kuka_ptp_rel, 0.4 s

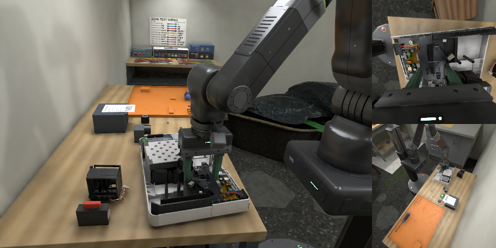R joints -21 40 100 0 40 -80, 490 91 48, 0 0 -100, 98 19 0, 59. Torso joints 490. Camera 566 523 379, -7 -91 -41, -100 6 5

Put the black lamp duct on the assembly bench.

PTP_REL {A1 -0.08, A2 -0.24, A3 -0.03, A4 -0.01, A5 0.28, A6 0.09}
GRIP(53.5)
